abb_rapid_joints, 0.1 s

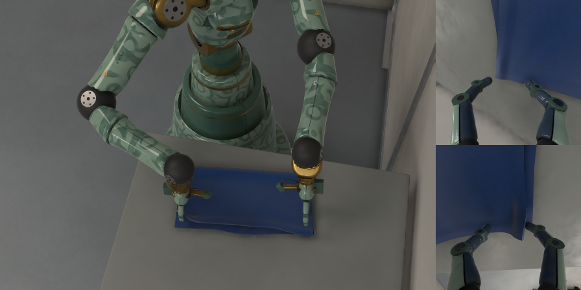R joints 27 63 -28 100 62 -89 61, 369 -346 31, 4 -4 -100, 76 -64 6, 39, tips 0 -25 96, 0 25 97. L joints 75 -14 -82 33 58 -54 9, 546 -124 38, 41 -22 -88, -65 61 -46, 39, tips 0 25 96, 0 -25 96. Torso joints 328. Camera 1001 -619 1479, -43 26 -86, 55 83 -3
T_ROB_R: MoveAbsJ [27.4,63.2,-28.3,99.6,61.8,-88.6,61.3], vmax, fine, tool0;
T_ROB_R: g_MoveTo 39.4;
T_ROB_R: Set_thumb [0.0,-25.3,96.5];
T_ROB_R: Set_index [0.0,25.0,96.8];
T_ROB_L: MoveAbsJ [75.2,-13.8,-82.0,32.5,57.7,-53.6,9.5], vmax, fine, tool0;
T_ROB_L: g_MoveTo 39.2;
T_ROB_L: Set_thumb [0.0,25.4,95.9];
T_ROB_L: Set_index [0.0,-24.7,96.4];
Set_torso [327.6];

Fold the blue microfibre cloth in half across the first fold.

T_ROB_R: MoveAbsJ [28.2,63.7,-27.6,100.4,59.7,-88.6,64.4], vmax, fine, tool0;
T_ROB_R: g_MoveTo 39.2;
T_ROB_R: Set_index [0.0,25.9,97.1];
T_ROB_L: MoveAbsJ [76.0,-14.9,-81.2,30.6,58.0,-51.1,5.6], vmax, fine, tool0;
T_ROB_L: g_MoveTo 38.8;
T_ROB_L: Set_index [0.0,-24.6,96.4];
